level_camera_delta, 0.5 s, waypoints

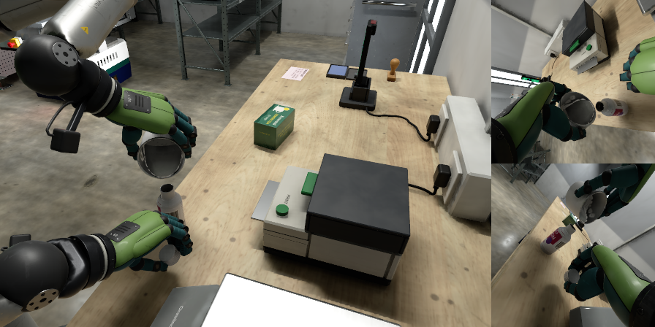R -134 450 362, 36 90 23, 42 -38 83, 22, tips 15 28 124, 20 65 125, 5 65 125, -12 60 121, -27 62 109. L -154 335 490, -6 93 37, -99 0 -17, 70, tips 14 -8 125, 21 -92 126, 4 -93 126, -13 -91 122, -27 -93 108. Camera 502, -1 59 81, 100 1 0

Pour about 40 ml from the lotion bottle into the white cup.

R521499526517523483485t504533486i500478491m501492497r500500500l500500500 L501499500503500500486t503459492i499527498m500509499r500505500l500499500
